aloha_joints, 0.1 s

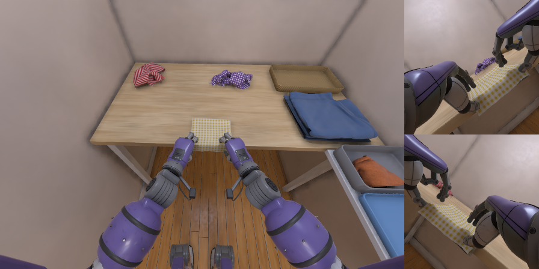R joints 9 26 -26 118 -32 -22 49, 446 -89 825, 62 19 -76, 73 23 64, 33, tips 15 23 124, 23 71 126, 6 71 126, -10 40 66. L joints 10 15 -28 116 -31 -24 38, 448 37 825, 61 -19 -77, -73 23 -64, 32, tips 15 -24 125, 23 -71 126, 6 -71 125, -10 -40 66. Torso joints 444. Base. Head 0 54. Camera 154 0 1317, 58 0 -81, 0 -100 0
[0.169, 0.260, -0.486, 2.027, -0.543, -0.416, 0.658, 0.33, 0.015, -0.024, 0.125, 0.023, -0.071, 0.126, 0.006, -0.071, 0.125, -0.010, -0.040, 0.066, 0.158, 0.448, -0.453, 2.060, -0.561, -0.384, 0.849, 0.34, 0.015, 0.023, 0.124, 0.023, 0.071, 0.126, 0.006, 0.071, 0.126, -0.010, 0.040, 0.066, 0.444, 0.000, 0.000, 0.000, 0.000, 0.950]

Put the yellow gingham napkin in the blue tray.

[0.155, 0.257, -0.479, 2.024, -0.552, -0.400, 0.661, 0.61, 0.015, -0.010, 0.125, 0.023, -0.085, 0.126, 0.006, -0.085, 0.125, -0.010, -0.040, 0.066, 0.143, 0.443, -0.444, 2.056, -0.571, -0.369, 0.852, 0.61, 0.015, 0.009, 0.124, 0.023, 0.085, 0.126, 0.006, 0.085, 0.126, -0.010, 0.040, 0.066, 0.444, 0.000, 0.000, 0.000, 0.000, 0.950]
